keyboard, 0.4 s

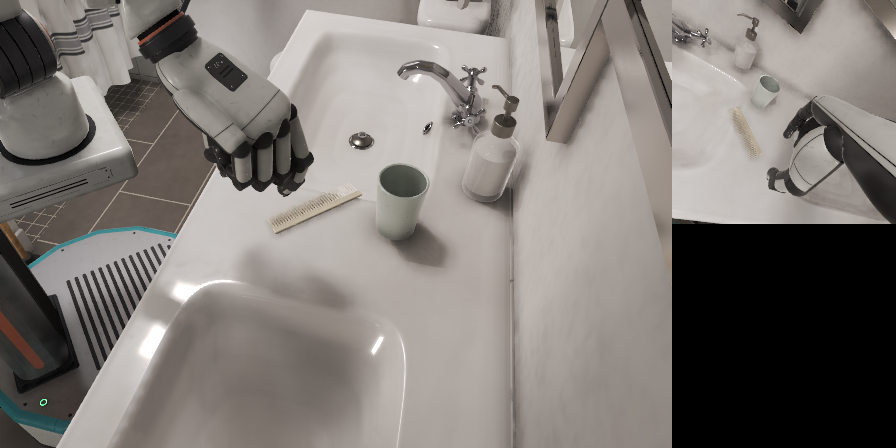R -88 472 501, -1 100 1, 92 1 -40, 42, tips 22 22 174, 21 109 172, 9 62 105, -14 57 94, -31 55 85. Camera 588, 3 75 66, 100 -4 0

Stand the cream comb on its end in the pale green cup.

> d16 f29 w12 e15 x16 thumb 2 12 -15 index 3 -12 -13
